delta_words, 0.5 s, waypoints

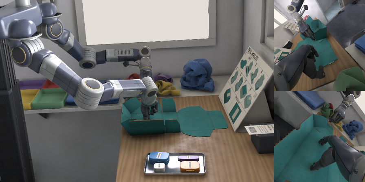R -3 794 1759, 1 100 2, 0 -2 100, 89, tips 16 -6 125, 24 98 125, 7 97 125, -10 40 66, -21 39 60. L -9 780 2017, 0 99 -13, -1 13 99, 22, tips 16 -21 106, 17 -71 107, 6 -43 74, -10 -40 66, -21 -39 59. Base. Camera 810, -2 34 94, 100 6 0

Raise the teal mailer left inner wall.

R left 1 down 11 near 2 tipnear 2 tipleft 1 close 1t499504500i499500500m498506501r500500500l500500499 L right 3 down 32 near 1 tipaway 0 open 1t500500499i499498500m500500500r500500500l500500500 B500500501
